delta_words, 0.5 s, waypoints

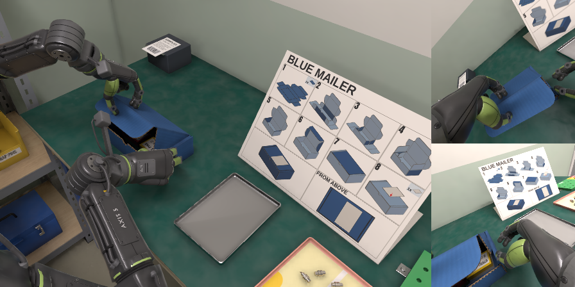R -130 614 610, 0 63 78, 100 0 0, 16, tips 15 32 124, 24 63 125, 6 62 125, -10 41 65, -22 40 59. L -224 549 714, -6 100 -6, -70 -8 -71, 37, tips 15 -21 124, 24 -72 125, 7 -73 126, -10 -40 66, -22 -39 59. Base. Camera 1506, 0 69 73, 100 0 0

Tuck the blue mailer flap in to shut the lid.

R left 5 down 27 away 4 tipnear 1t500500500i501500500m500500500r500500499l500499501 L left 7 down 15 near 6 tipaway 10 tipright 9 close 1t500500500i500501500m499501500r500500500l500499500 B500500500
